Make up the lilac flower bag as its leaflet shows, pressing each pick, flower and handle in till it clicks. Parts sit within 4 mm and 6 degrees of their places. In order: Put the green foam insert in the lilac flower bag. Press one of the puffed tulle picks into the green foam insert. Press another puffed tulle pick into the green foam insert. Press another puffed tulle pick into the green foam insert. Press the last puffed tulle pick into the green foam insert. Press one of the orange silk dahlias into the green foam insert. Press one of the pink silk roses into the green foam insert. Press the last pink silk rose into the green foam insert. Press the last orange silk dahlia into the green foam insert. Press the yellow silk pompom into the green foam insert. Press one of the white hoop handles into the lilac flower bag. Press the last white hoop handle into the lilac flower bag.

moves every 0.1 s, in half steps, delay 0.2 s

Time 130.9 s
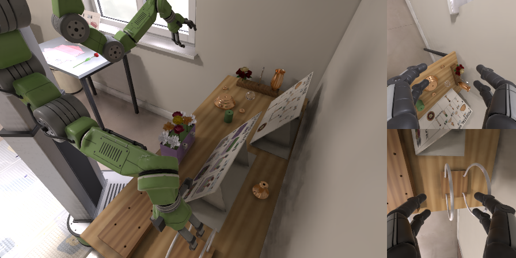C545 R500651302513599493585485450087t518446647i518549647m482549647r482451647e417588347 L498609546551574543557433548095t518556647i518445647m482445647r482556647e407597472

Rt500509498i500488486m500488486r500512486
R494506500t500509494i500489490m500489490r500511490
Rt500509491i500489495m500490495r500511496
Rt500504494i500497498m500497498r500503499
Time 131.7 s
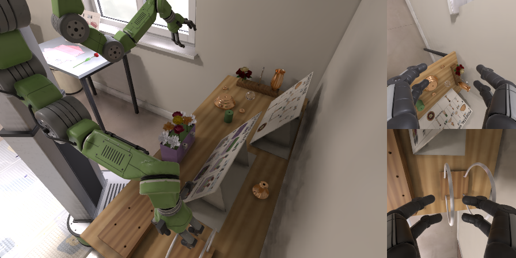C545 R500654302514599492585484450045t518464636i518525631m482525631r482475631e418588347 L498609546551574543557433548095t518556647i518445647m482445647r482556647e407597472

Rt500505498i500495500m500495500r500505500
Ri500495500m500495500r500505500
Rt500504500i500495500m500495500r500505500
Rt500508500i500495500m500495500r500505500
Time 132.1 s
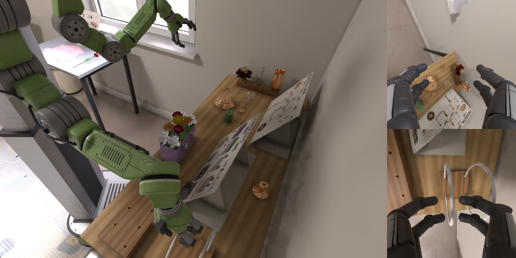C545 R500654302514599492585484450032t518471631i518519631m482519631r482482631e418588347 L498609546551574543557433548095t518556647i518445647m482445647r482556647e407597472

Rt500508500i500495500m500495500r500505500
Rt500507500i500495500m500495500r500505500
Rt500506500i500495500m500495500r500505500
Rt500506500i500495500m500495500r500505500
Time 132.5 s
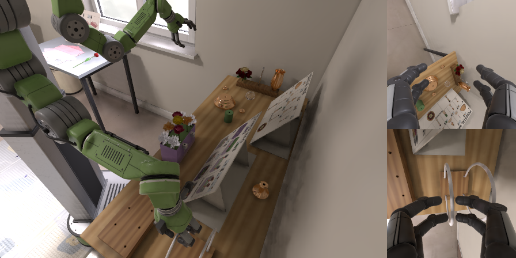C545 R500654302514599492585484450018t518479631i518513631m482513631r482487631e418588347 L498609546551574543557433548095t518556647i518445647m482445647r482556647e407597472

Rt500506500i500495500m500495500r500503500
Rt500506499i500500499m500500499r500500499
Rt500505499
Rt500505500i500501499m500501499
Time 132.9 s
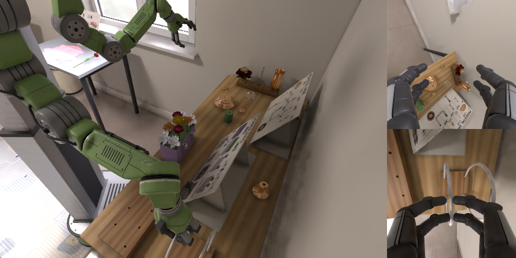C545 R500654302514599492585484450007t518486631i518509632m482509632r482490632e418588347 L498609546551574543557433548095t518556647i518445647m482445647r482556647e407597472

Rt500500499i500498499m500498499r500502499
Rt500502497i500492496m500492496r500507496
Rt500506496i500487493m500487493r500512493
Rt500508495i500485491m500485491r500515491
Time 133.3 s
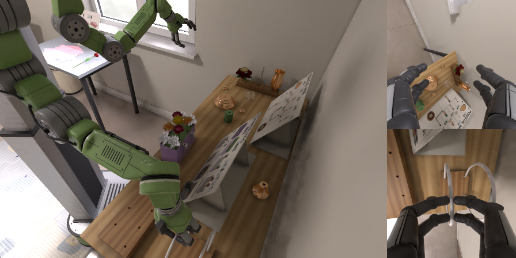C545 R500654302514599492585484450004t518490631i518511631m482511631r482489631e418588347 L498609546551574543557433548095t518556647i518445647m482445647r482556647e407597472

Ri500487492m500487492
R494494500r500514492
R494474500i500488493
R494450506
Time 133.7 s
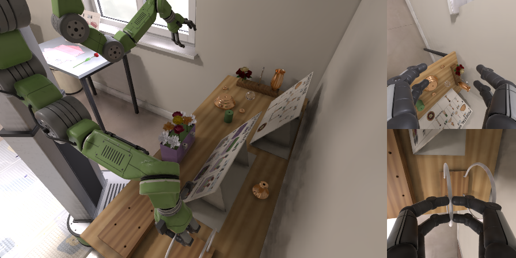C545 R500653302514599492585484450001t518490629i518508629m482508630r482491630e418588347 L498609546551574543557433548095t518556647i518445647m482445647r482556647e407597472

R494426516
R494414528
R495414538
R493420548
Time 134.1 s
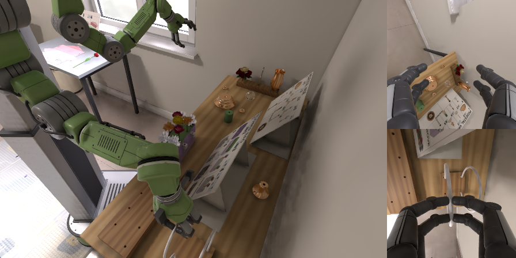C545 R501637305514599492585483451001t518490629i518508630m482508630r482491630e417583348 L498609546551574543557433548095t518556647i518445647m482445647r482556647e407597472

R487432554502498504500
R481454566
R481482582504498506500e544494509
R483508596504498508500e544510511 Le542496523
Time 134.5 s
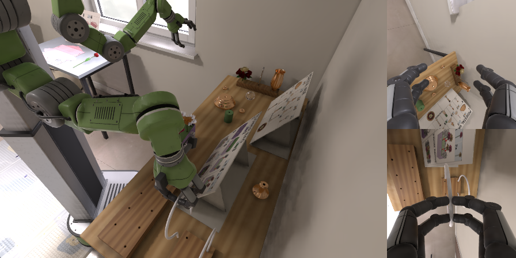C545 R503618316516598491586482452001t518490629i518508630m482508630r482491630e416576351 L498609546551574543557433548095t518556647i518445647m482445647r482556647e407597472

R481530604504498508500e542512515
R481542606504498508500
R481544606
R479542604502498506500
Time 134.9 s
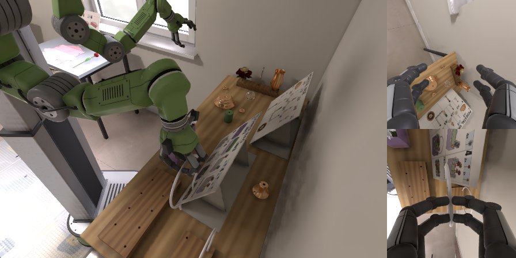C545 R504617334514599492586483453001t518490629i518508630m482508630r482491630e415577355 L498609546551574543557433548095t518556647i518445647m482445647r482556647e408597472

R479542602502496506500
R479542600502496506500
R479542598
R481540598500498506500
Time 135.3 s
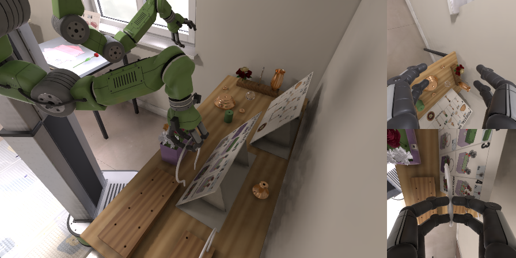C545 R506620356514599492587484454001t518490629i518508630m482508630r482491630e413577359 L498609546551574543557433548095t518556647i518445647m482445647r482556647e407597472

R481538596500496506500
R483536594
R485534592500498504500
R487530590
